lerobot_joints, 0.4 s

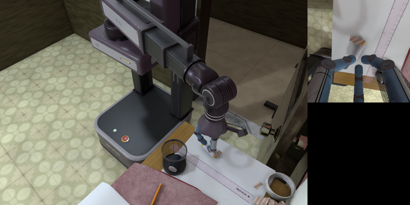R joints -75 97 84 0 -90 90, 211 599 57, 0 0 -100, 96 -26 0, 13, tips 0 -15 147, 12 7 146, -12 7 146. Torso joints 523. Camera 637 804 758, -46 -50 -73, -68 73 -7
{"j1.pos": -74.9, "j2.pos": 97.0, "j3.pos": 83.5, "j4.pos": 0.2, "j5.pos": -90.2, "j6.pos": 90.1, "grip.pos": 9, "thumb_x.pos": 0.0, "thumb_y.pos": -15.5, "thumb_z.pos": 146.7, "index_x.pos": 12.3, "index_y.pos": 7.2, "index_z.pos": 146.5, "middle_x.pos": -12.5, "middle_y.pos": 7.1, "middle_z.pos": 146.5, "t1.pos": 522.8}

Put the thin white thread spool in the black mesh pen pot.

{"j1.pos": -74.6, "j2.pos": 97.1, "j3.pos": 83.6, "j4.pos": 0.1, "j5.pos": -90.2, "j6.pos": 85.9, "grip.pos": 29, "thumb_x.pos": 0.0, "thumb_y.pos": -28.9, "thumb_z.pos": 146.9, "index_x.pos": 25.0, "index_y.pos": 13.9, "index_z.pos": 146.7, "middle_x.pos": -24.6, "middle_y.pos": 14.2, "middle_z.pos": 146.5, "t1.pos": 522.8}
